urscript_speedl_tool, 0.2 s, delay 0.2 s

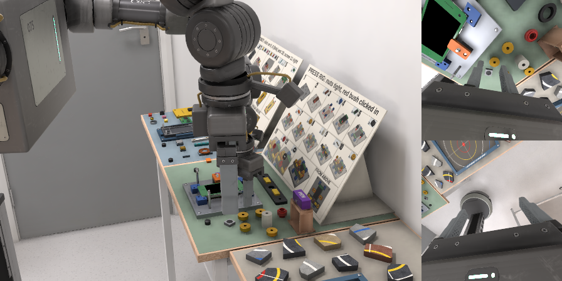R 9 357 692, 0 100 0, -2 0 -100, 110. L 40 645 1173, 0 100 0, 67 0 -74, 35. Base. Camera 699, -2 39 92, 100 5 0

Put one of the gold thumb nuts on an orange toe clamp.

speedl(in_tool([0.000, 0.000, 0.000, 0.00, 0.00, 0.00]), a=5) # right
rq_move(0) # right
speedl(in_tool([0.000, 0.000, 0.000, 0.00, 0.00, 0.00]), a=5) # left
rq_move(174) # left
set_base([0.000, 0.000, 0.00])
